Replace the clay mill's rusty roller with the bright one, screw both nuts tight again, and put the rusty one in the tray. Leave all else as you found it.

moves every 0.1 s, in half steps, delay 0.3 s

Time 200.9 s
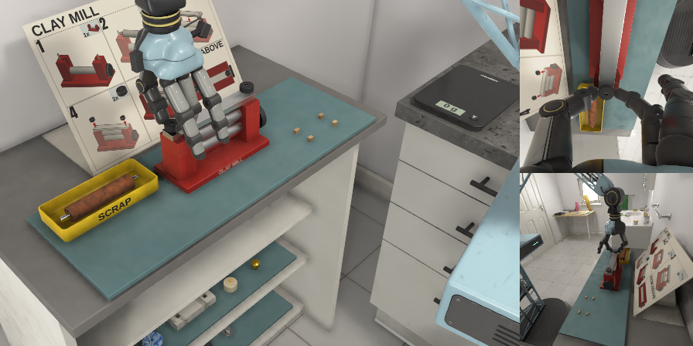C539 R464646467500600500574500433027t500474676i530595676m500524677r470600675e525513393

R500500500500494500500i500516489r500514489
R500500500500460500500i500513490r500509493
R500500500500424500500i500510492r500506495
R501498501500404500500i500506495
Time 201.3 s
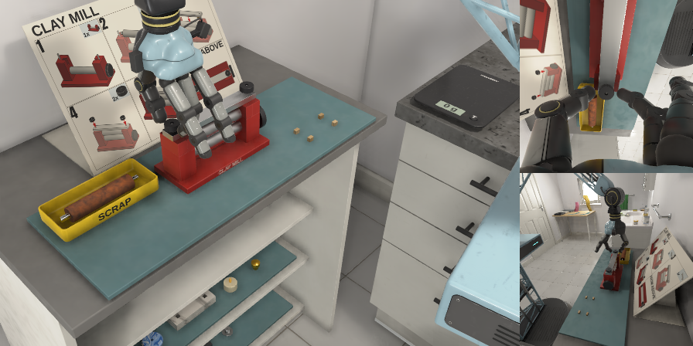C539 R463646467500600500575500434038t500468676i530614665m500529678r470619662e525513393

R500498500500400500500
R500498500499400501500r500501499
R500498500499400501500m500500501r500502498
R501500501500402500500
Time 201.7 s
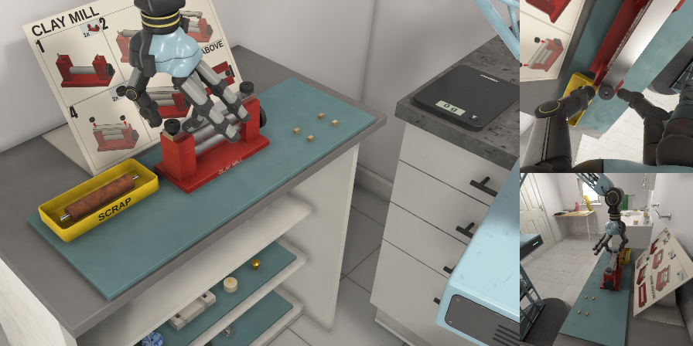C539 R463646467501600500599499489038t500468676i530624657m500529678r470623659e529509400

R500500500500402500500
R500500500500402500500
R501498501500400500500r500503497
R501498499499400501500
